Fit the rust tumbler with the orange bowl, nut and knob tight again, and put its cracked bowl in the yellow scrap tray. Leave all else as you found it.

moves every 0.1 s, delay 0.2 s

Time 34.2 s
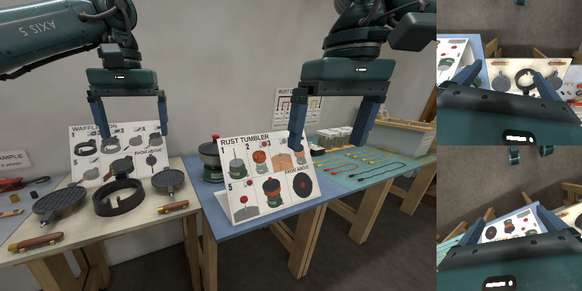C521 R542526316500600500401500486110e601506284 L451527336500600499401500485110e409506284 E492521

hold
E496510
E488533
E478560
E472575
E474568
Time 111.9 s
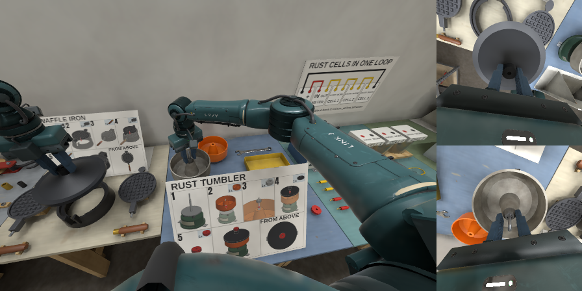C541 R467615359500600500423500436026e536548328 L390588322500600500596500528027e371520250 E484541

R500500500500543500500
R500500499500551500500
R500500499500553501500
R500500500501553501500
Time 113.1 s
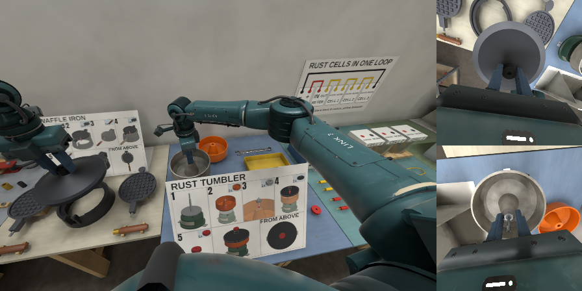C541 R467615359500600500487500599026e535548328 L390588322500600500596500528027e371520250 E484541

R500500500500553500500
R500500500500553500500
R500500500500553501500
R500500500500553501500
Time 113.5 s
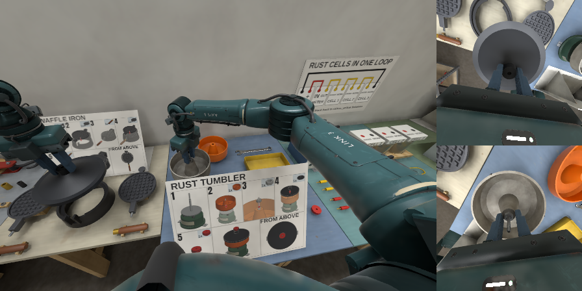C541 R467614359500600500563500578026e535548328 L390587322500600500596500528027e371520250 E484541

R500500500500553500500
R500500500500553500500
R500500500500553500500
R500500500500553500500
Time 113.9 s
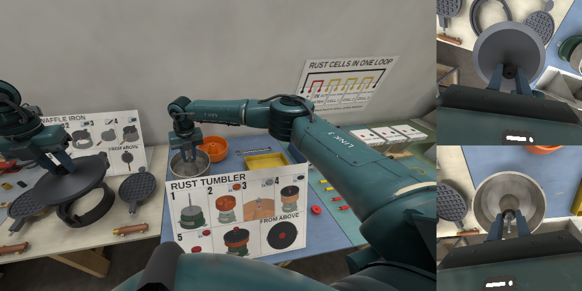C541 R467615359500600500600500509026e535548328 L390587322500600500596500528027e371520250 E484541

R500500499500553500500
R500500499500553501500
R500500500501553501500
R500500501500553500500
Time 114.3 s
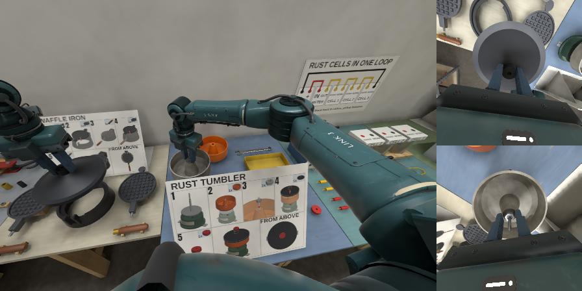C541 R467615358500600500569500427026e536548328 L390587322500600500596500528027e371520250 E484541

R500500501500549500500
R500500500500531500500
R500500499500511500500
hold
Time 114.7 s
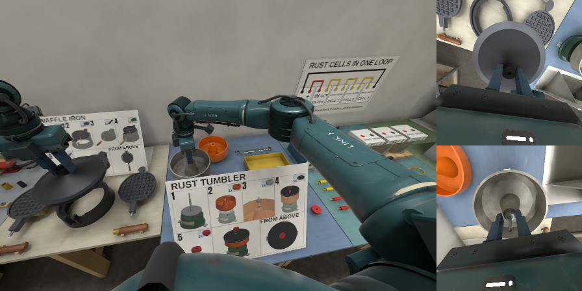C541 R467615359500600500518500402026e535548328 L390587322500600500596500528027e371520250 E484541

hold
R501500500500500500474
hold
hold
hold
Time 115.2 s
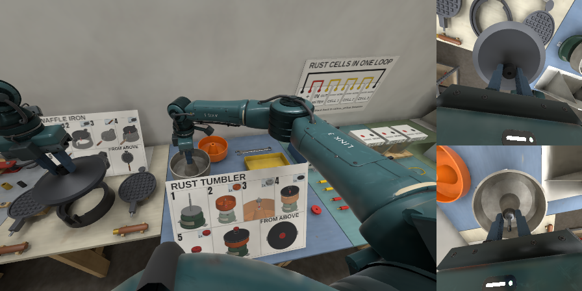C541 R467615358500600500517500402017e536548328 L390587322500600500596500528027e371520250 E484541

R500499501500496500500
R500499501500477500500
R500499501500458500500
R500499501500449500500
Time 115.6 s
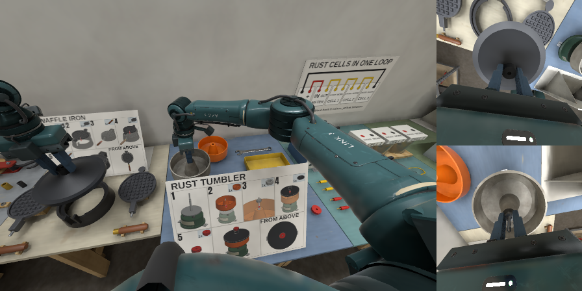C541 R467615358500600500532500405016e536548328 L390587322500600500596500528027e371520250 E484541

R500499501500447500500
R500499501500447499500
R500499501500447499500
R500499501500447500500
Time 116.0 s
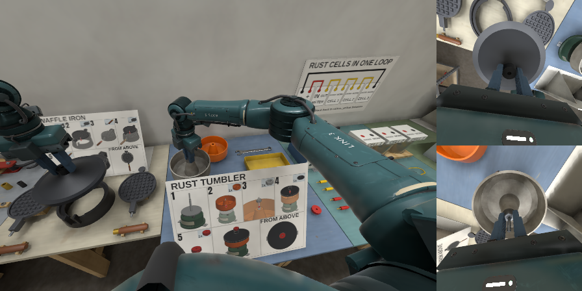C541 R467615358500600500585500447016e536549328 L390587322500600500596500528027e371520250 E484541

R500499501500447500500
R500499501501447500500
R500499501501447500500
R500499501500447499500
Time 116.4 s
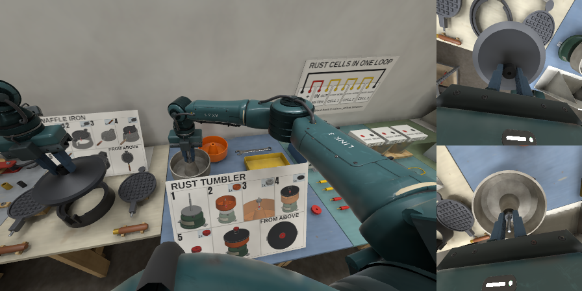C541 R467614358500600500597500524016e536549328 L390587322500600500596500528027e371520250 E484541

R500499501500447499500
R500499501501447500500
R500499501501447500500
R500499501501447499500
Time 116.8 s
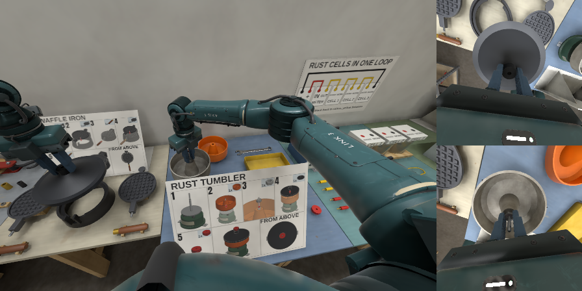C541 R467614358500600500550501587016e536549328 L390587322500600500596500528027e371520250 E484541

R500499501501447499500
R500499501500447499500
R500499501500447500500
R500499501500447500500
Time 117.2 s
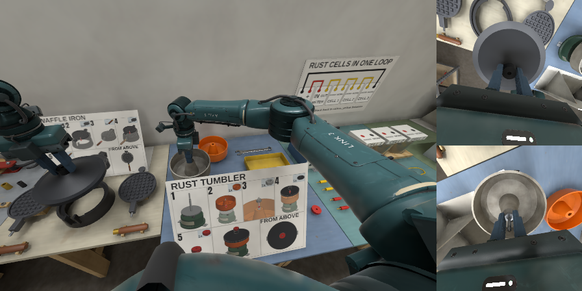C541 R467614358500600500472500596016e535549328 L390587322500600500596500528027e371520250 E484541

R500499501500447500500
R500499501501447500500
R500499501501447499500
R500499501500447499500
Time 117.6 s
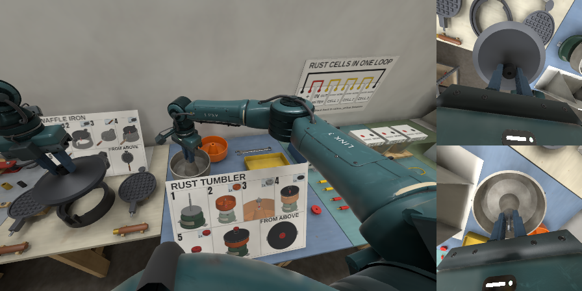C541 R467614358500600500407500537016e536549328 L390587322500600500596500528027e371520250 E484541

R500499501500447500500
R500499501500447500500
R500499501501451499500
R500500501501469499500
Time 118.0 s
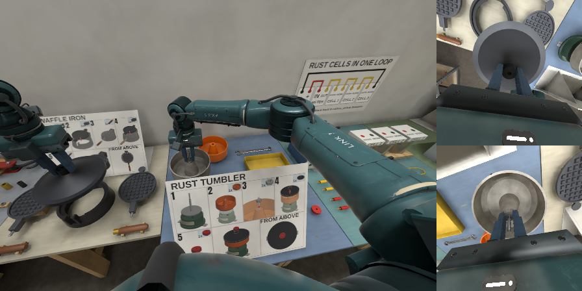C541 R467614358500600500405499468016e536549328 L390587322500600500596500528027e371520250 E484541

R500500501500489500500
hold
hold
R500500501500501500515
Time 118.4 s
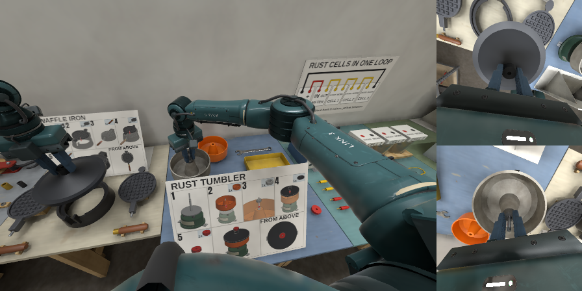C541 R467614358500600500424500435016e536549328 L390587322500600500596500528027e371520250 E484541

R500500501500501500510
hold
hold
R500500500500504500500
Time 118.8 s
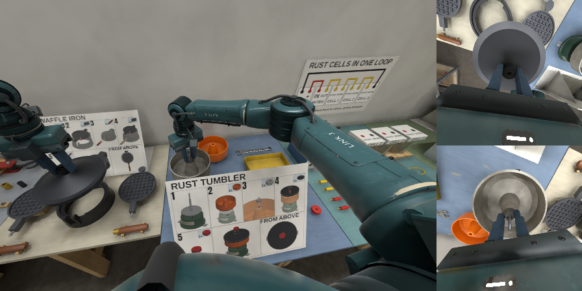C541 R467614359500600500424500436026e536548328 L390587322500600500596500528027e371520250 E484541

R500500500500522500500
R500500500500542500500
R500500499500551500500
R500500499500553500500
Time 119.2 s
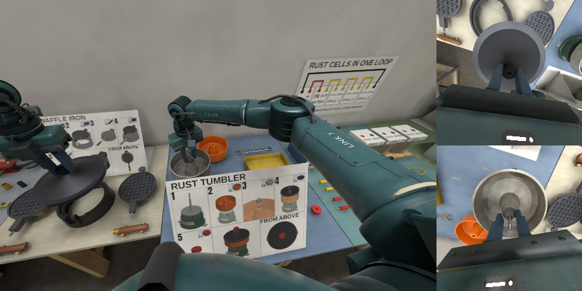C541 R467614359500600500411500455026e536548328 L390587322500600500596500528027e371520250 E484541

R500500500500553501500
R500500500501553501500e500496501
R500500500500553500500
R500499500500553500500
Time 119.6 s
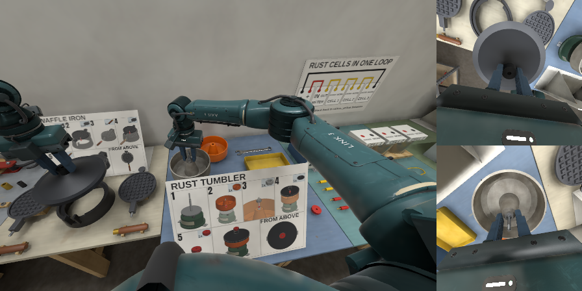C541 R467614359500600500409500542026e536548328 L390587322500600500596500528027e371520250 E484541

R500500500500553501500
R500500500500553501500
R500500500500553501500
R500500500500553500500
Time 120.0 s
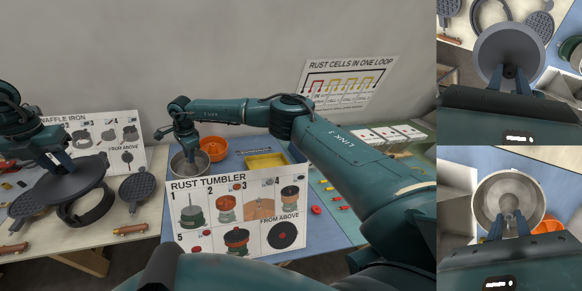C541 R467614359500600500468500595026e536547328 L390587322500600500596500528027e371520250 E484541

R500500500500553500500
R500500499500553501500
R500500499500553501500
R500500500500553500500
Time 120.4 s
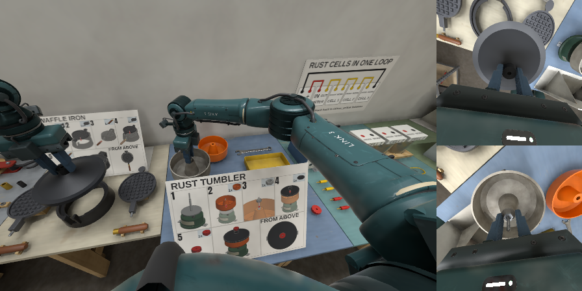C541 R467614358500600500546500589026e536548328 L390587322500600500596500528027e371520250 E484541

R500500500500553500500
R500500500500552500500
R500500500500553500500
R500500500500553501500
